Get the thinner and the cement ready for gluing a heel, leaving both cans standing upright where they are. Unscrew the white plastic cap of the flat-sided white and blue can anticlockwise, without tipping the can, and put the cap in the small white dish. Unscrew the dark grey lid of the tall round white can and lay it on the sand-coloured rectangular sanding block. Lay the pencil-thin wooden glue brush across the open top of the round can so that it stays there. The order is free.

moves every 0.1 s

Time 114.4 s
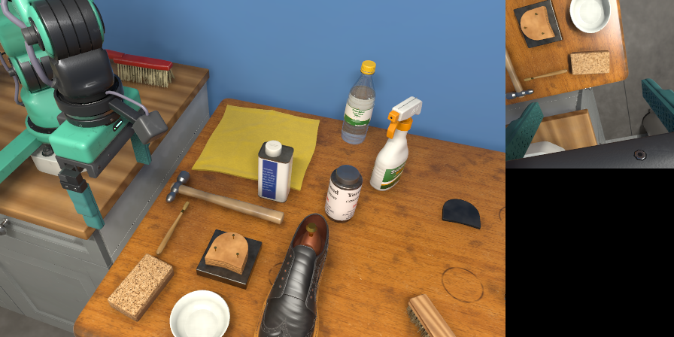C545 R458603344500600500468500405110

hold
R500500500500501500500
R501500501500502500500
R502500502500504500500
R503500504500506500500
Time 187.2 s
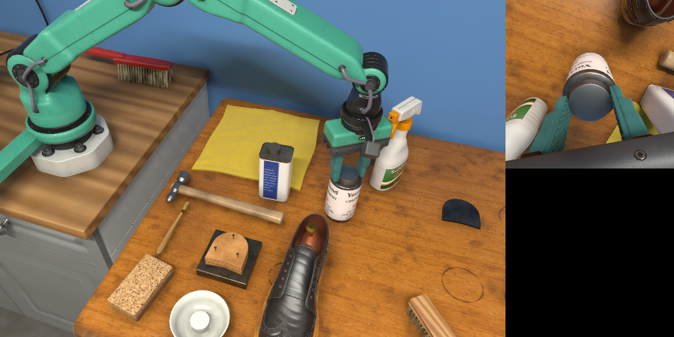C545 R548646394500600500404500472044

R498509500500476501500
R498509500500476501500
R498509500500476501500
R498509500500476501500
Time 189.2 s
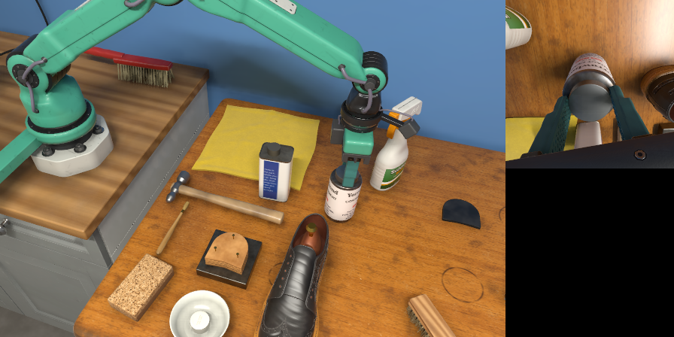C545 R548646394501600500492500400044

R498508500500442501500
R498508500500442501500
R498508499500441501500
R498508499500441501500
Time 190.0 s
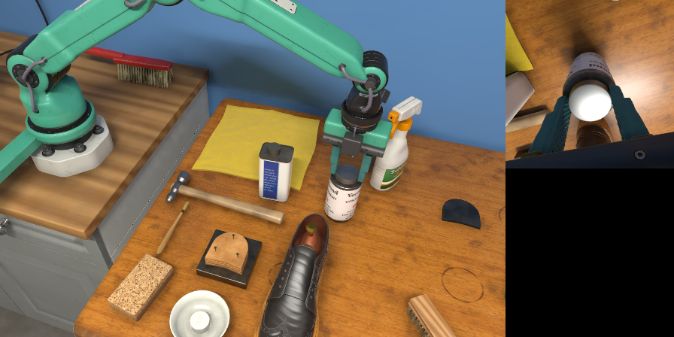C545 R548646394500600500594500467044

R498508499500441501500
R499508499500441501500
R499509499500441501500
R499508499500442500500
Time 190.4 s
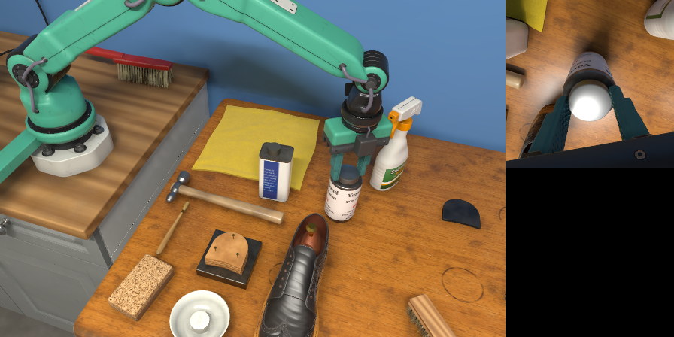C545 R548646394500600500595500532044

R499508499500442500500
R499508499500445500500
R500508499500450500500
R499509500500460500500
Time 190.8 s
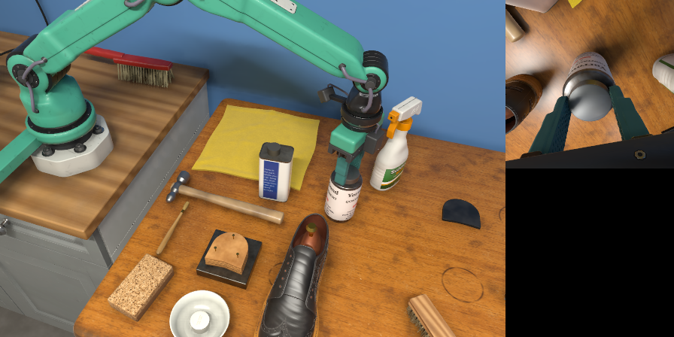C545 R548646394500600500559500580044

R499509500500472500500
R499509500500484500500
hold
hold
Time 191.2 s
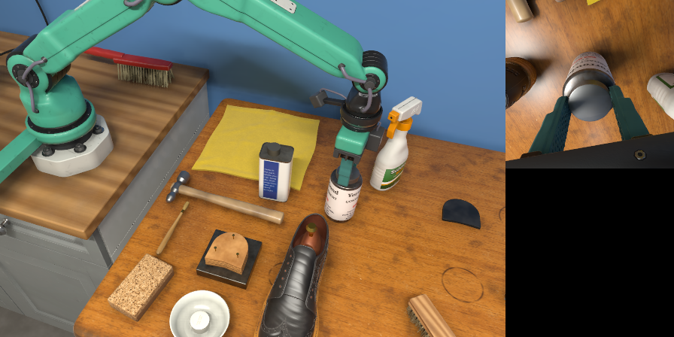C545 R548646394500600500543500590044

hold
R499508500500499501500
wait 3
R500506499
R500504499
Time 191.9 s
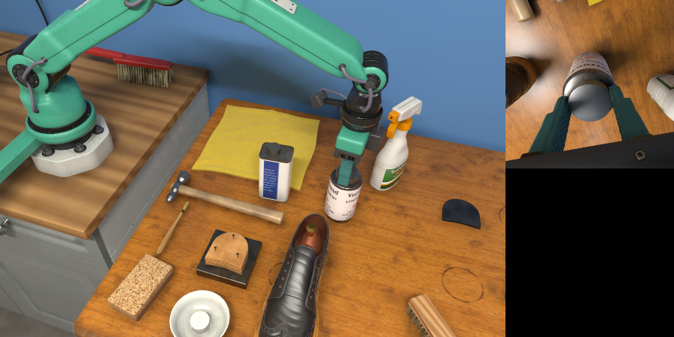C545 R548646394500600500543500590044

R500503499
R500501499
hold
R500501500500500500515
R500500500500500500511
hold
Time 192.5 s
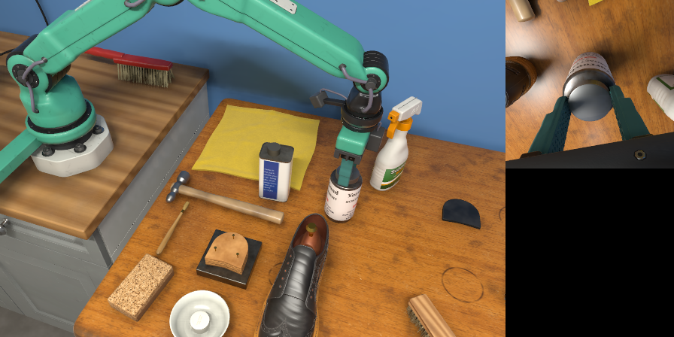C545 R548646394500600500542500591054

hold
hold
R500500500500502500500
R500500500500505500500
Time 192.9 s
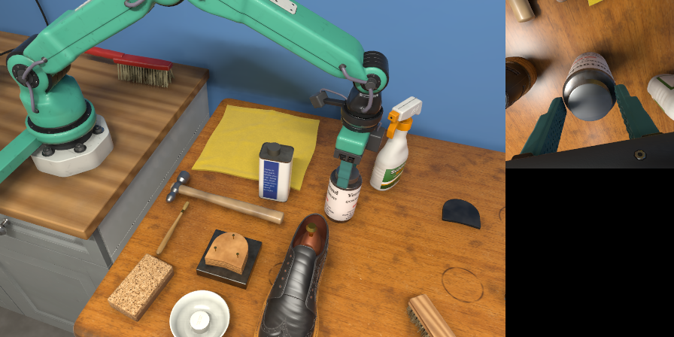C545 R548646394500600500543500590055

R500500500500510500500
R500500500500518500500
R501500500500533500500
R501500500500548500500
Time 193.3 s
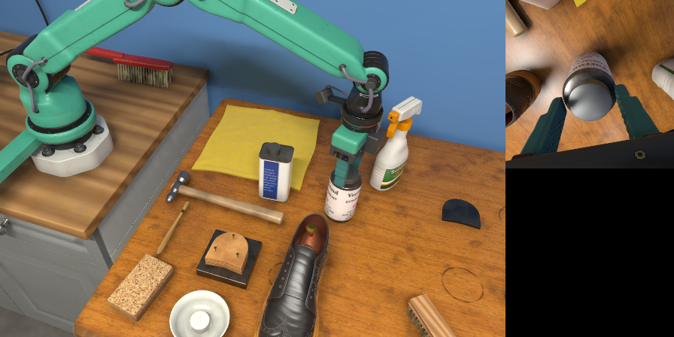C545 R548646394500600500564500576055

R500500500500557500500
R500500500500561500500
R500500500500562500500
R500500500500562500500
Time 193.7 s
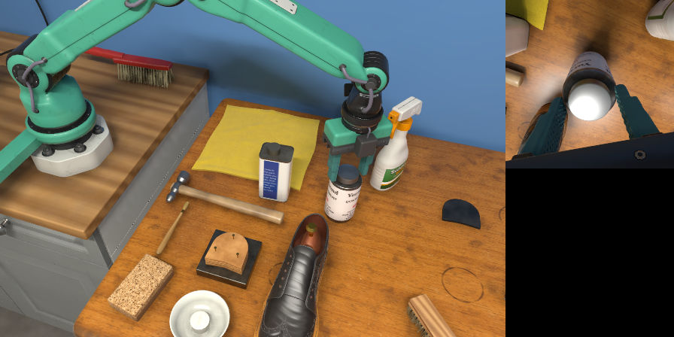C545 R548646394500600500598500518055

R500500500500562500500
R500500500500562500500
R500500500500562500500
R500500500500562500500
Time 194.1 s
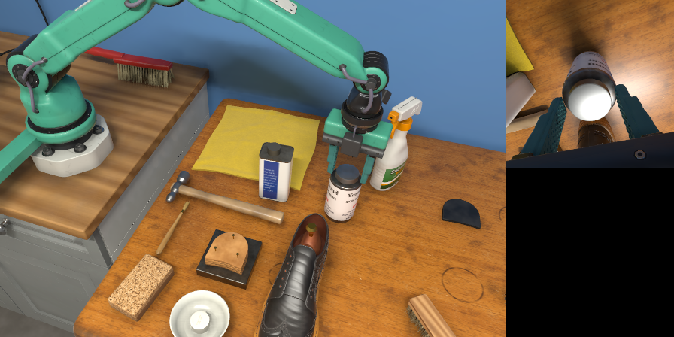C545 R548646394500600500586500450055

R500500500500562500500
R500500500500562500500
R500500500500562500500
R500500500500562500500
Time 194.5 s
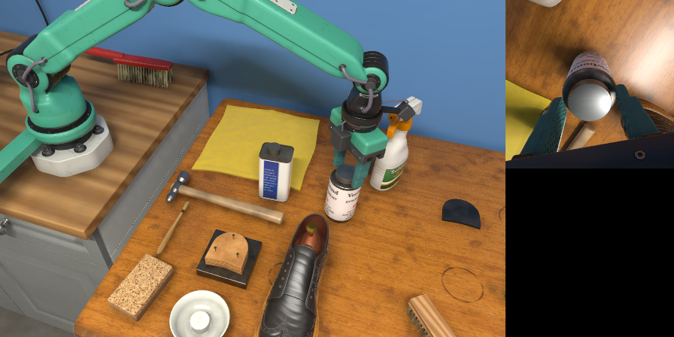C545 R548646394500600500533500406055

R500500500500562500500
R500500500500562500500
R500500500500562500500
R500500500500562500500
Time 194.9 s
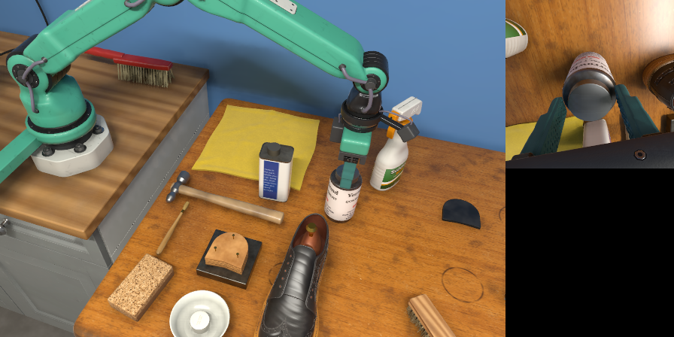C545 R548646394500600500464500407055

R500500500500562500500
R500500500500562500500
R500500500500562500500
R500500500500563500500
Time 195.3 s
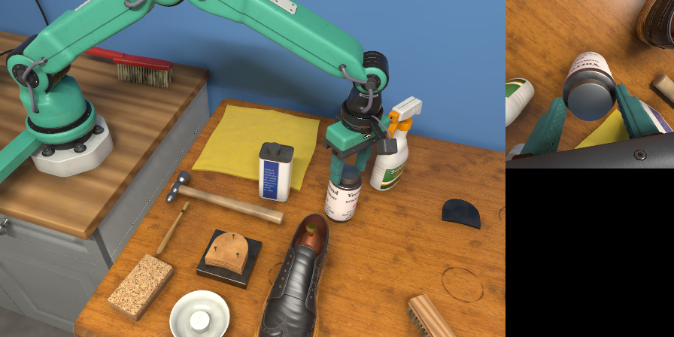C545 R548646394500600500412500453055

R500500500500555500500
R500500500500543500500
R500500500500527500500
R500500500500514500500
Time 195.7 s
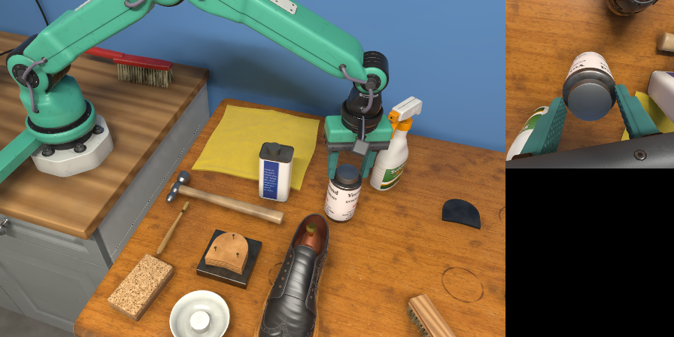C545 R548646394500600500400500498055

hold
hold
hold
R500500500500500500492
hold
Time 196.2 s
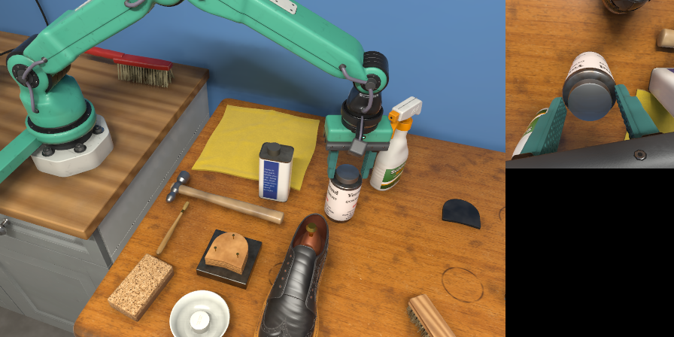C545 R548646394500600500400500501055

hold
hold
R500500500500500500460
R500500500500500500460
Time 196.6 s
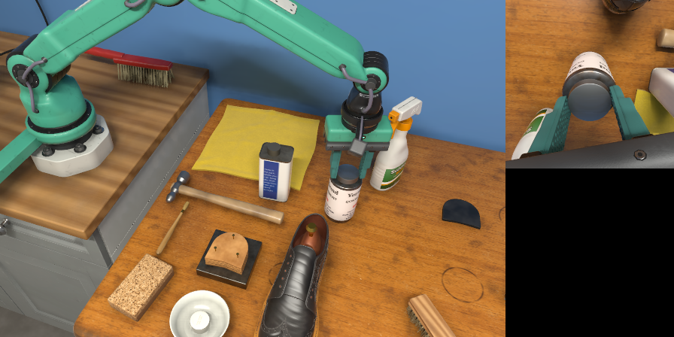C545 R548646394500600500400500501045

R500500500500500500490
R500501500500500500490
R500502500500500500490
hold
R499504499
hold
R499505500
R499505500500497500500
R499505500500491500500
R499505500500479500500
R499505499500466500500
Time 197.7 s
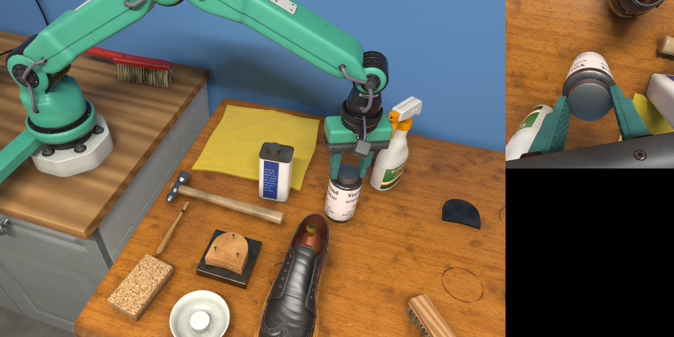C545 R548646394500600500401500487045

R499505499500454500500
R499505500500446500500
R499505500500442500500
R499505500500440500500
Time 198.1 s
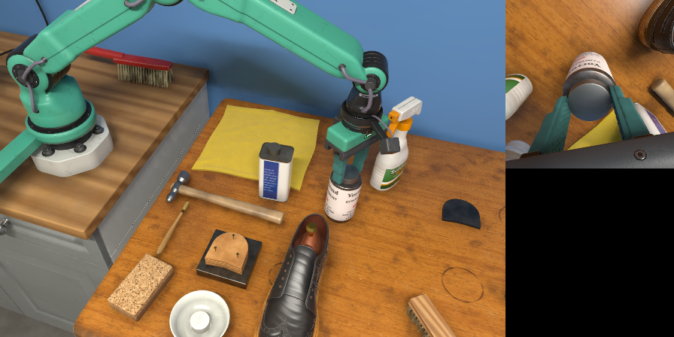C545 R548646394500600500425500434045

R499505500500439500500
R499505500500439500500
R499505500500439501500
R499505500500439501500
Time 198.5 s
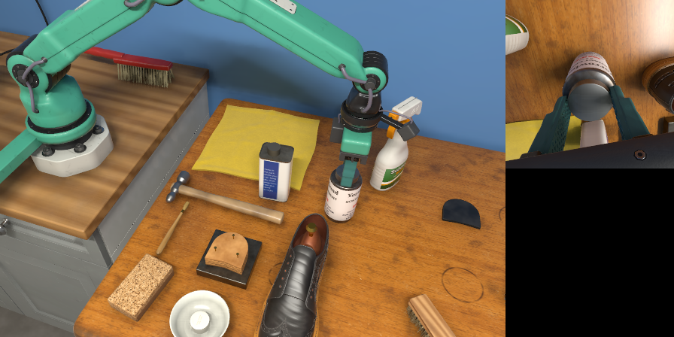C545 R548646394500600500484500401045

R499505499500439501500
R499505500500439500500
R499505500500440500500
R499505500500440500500
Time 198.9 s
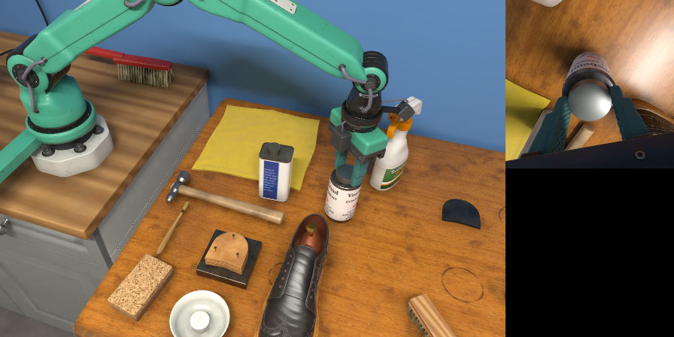C545 R548646394500600500550500413045

R499504500500439501500
R499504500500439501500
R499504500500441501500
R499504500500443500500
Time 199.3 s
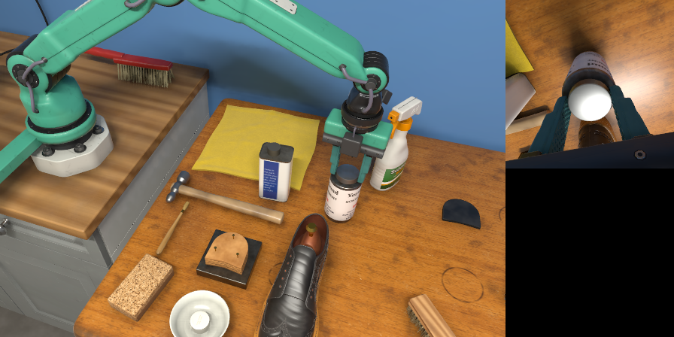C545 R548646394500600500593500464045

R499504500500452500500
R499504500500464500500
R499504500500477500500
hold
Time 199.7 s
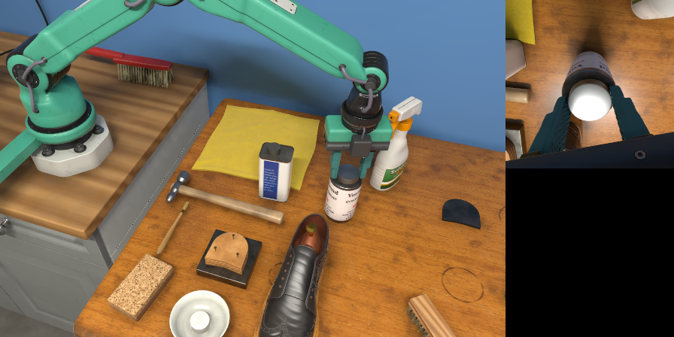C545 R548646394500600500600500502045

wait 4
R499503500
R499501500
R499500500
R499499500
R500498500
